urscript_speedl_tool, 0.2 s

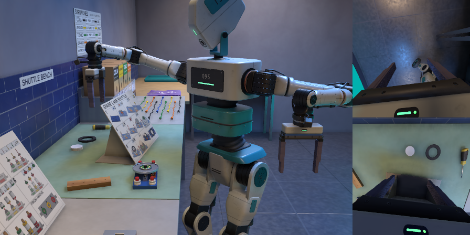R -385 327 1614, 1 100 0, 18 0 98, 115. L 435 477 1133, 0 100 0, -100 0 1, 111. Base. Camera 565, 0 24 97, 100 1 0

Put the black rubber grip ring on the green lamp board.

speedl(in_tool([0.132, 0.124, 0.147, 0.01, -0.02, 0.36]), a=5) # right
rq_move(27) # right
speedl(in_tool([0.000, 0.000, 0.000, 0.00, 0.00, 0.00]), a=5) # left
rq_move(34) # left
set_base([0.000, 0.000, 0.00])
